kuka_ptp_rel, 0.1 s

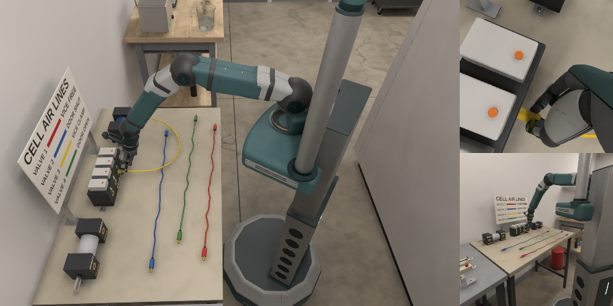R joints -26 72 73 22 101, 624 308 54, 1 66 -75, 33 -71 -62, 0, tips 11 41 122, 15 65 125, 7 45 62. Torso joints 853. Base. Camera -170 784 1107, 33 -57 -75, -86 -52 1

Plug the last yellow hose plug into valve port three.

PTP_REL {A1 0.05, A2 -0.26, A3 0.80, A4 -0.66, A5 0.04}
SET_thumb({thumb_x -0.5, thumb_y -0.8, thumb_z 1.4})
SET_index({index_x -0.4, index_y 1.0, index_z 1.6})
